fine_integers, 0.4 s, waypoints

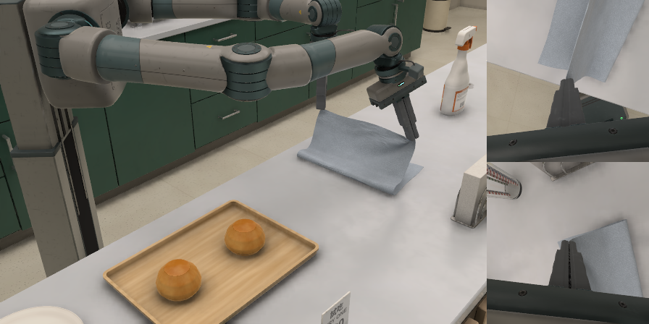R 887 -215 125, 38 3 -92, -87 -34 -37, 0. L 687 -18 127, 0 0 -100, -29 -96 0, 0. Camera 495 -1360 703, -2 87 -49, 100 1 -4
88693,-21483,12537,-23443,16404,-4371,49,68729,-1800,12718,31067,-4644,33,0

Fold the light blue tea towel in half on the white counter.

92550,-17327,5300,-20487,18517,-4664,0,72084,2738,5482,31407,-805,61,0
